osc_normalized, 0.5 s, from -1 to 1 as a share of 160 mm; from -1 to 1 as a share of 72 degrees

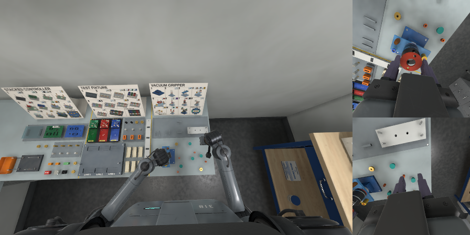R 298 -199 157, 0 0 -100, 0 -100 0, 35. L 211 74 153, 0 0 -100, -96 -26 0, 57. Base. Camera 212 -2 981, 31 -1 -95, -3 -100 0

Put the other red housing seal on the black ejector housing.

[0.000, 0.000, 0.000, 0.000, 0.000, 0.000, 0.26, 0.008, 0.008, -0.048, 0.000, 0.000, 0.000, 0.02, 0.000, 0.000, 0.000]
